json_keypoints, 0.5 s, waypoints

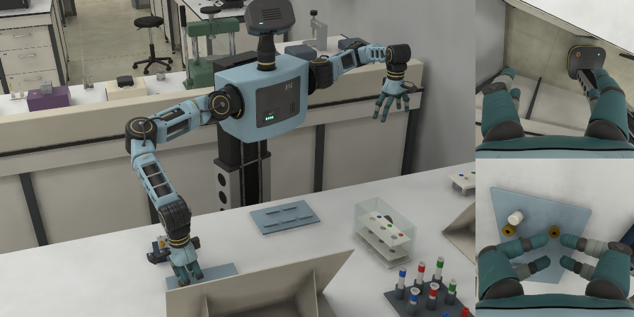R 382 -557 21, 1 7 -100, -99 13 0, 13, tips 19 -16 108, 19 14 108, -19 15 108, -19 -14 108. L 279 402 211, 0 0 -100, 0 -100 0, 112, tips 19 66 131, 19 -66 131, -19 -66 131, -19 66 131. Base. Camera 1361 -1053 988, -72 50 -48, 59 81 -4
{"right": {"points": [381.1, -565.5, 140.7, 398.3, -559.3, 20.9, 365.2, -555.0, 21.1], "thumb": [18.6, -15.6, 108.1], "index": [18.6, 14.0, 107.7], "middle": [-18.6, 14.6, 107.6], "ring": [-18.6, -14.0, 107.6]}, "left": {"points": [279.4, 401.8, 331.0, 279.1, 336.1, 210.9, 279.1, 467.8, 211.1], "thumb": [18.6, 66.1, 131.0], "index": [18.6, -66.1, 131.0], "middle": [-18.6, -66.1, 131.0], "ring": [-18.6, 66.1, 131.0]}, "base": [0.0, 0.0, 0.000]}

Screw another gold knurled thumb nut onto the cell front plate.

{"right": {"points": [381.1, -565.5, 132.3, 398.6, -559.4, 12.5, 365.1, -555.1, 12.6], "thumb": [18.6, -15.7, 108.0], "index": [18.6, 15.3, 109.4], "middle": [-18.6, 15.1, 109.4], "ring": [-18.6, -14.8, 109.4]}, "left": {"points": [278.9, 402.0, 331.1, 278.7, 336.3, 211.0, 278.6, 468.0, 211.1]}, "base": [-0.1, 0.0, 0.000]}
